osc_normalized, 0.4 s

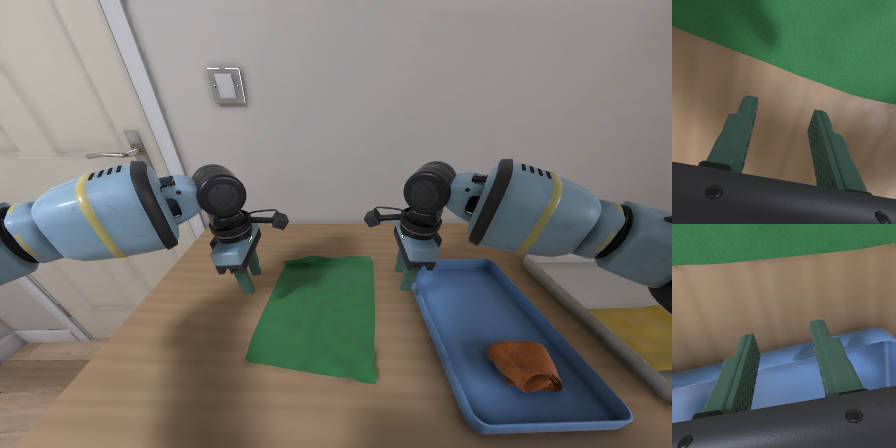R 591 -144 849, 4 5 -100, 100 1 4, 40. L 585 179 846, 4 -5 -100, -100 -1 -4, 40. Base. Head 0 32. Camera 242 0 1198, 85 0 -53, 0 -100 0

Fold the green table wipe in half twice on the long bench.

[-0.098, -0.009, 0.007, 0.000, 0.000, 0.000, 0.27, -0.095, 0.005, 0.005, 0.000, 0.000, 0.000, 0.27, 0.000, 0.000, 0.000, 0.000, 0.000]
